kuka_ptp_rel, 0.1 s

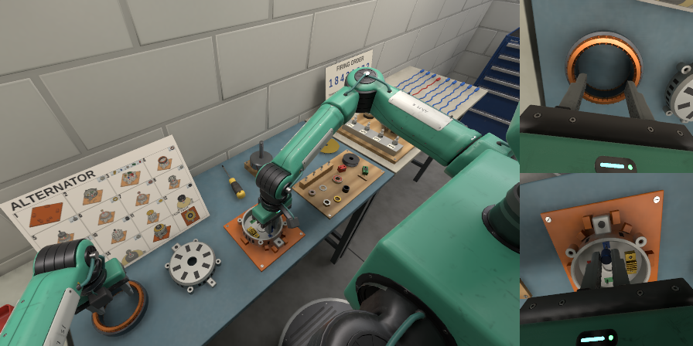R joints 98 2 -107 106 -87 72 96, 418 103 57, 0 0 -100, -9 100 0, 15. L joints 94 86 -103 106 -93 81 25, 472 540 62, 0 0 -100, 7 -100 0, 56. Torso joints 642. Base. Camera 112 369 700, 57 -41 -71, -58 -82 1

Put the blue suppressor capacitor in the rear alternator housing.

R: PTP_REL {A1 -0.60, A2 -0.11, A3 -0.50, A4 -0.33, A5 -0.64, A6 -0.36, A7 -0.05}
R: GRIP(0.1)
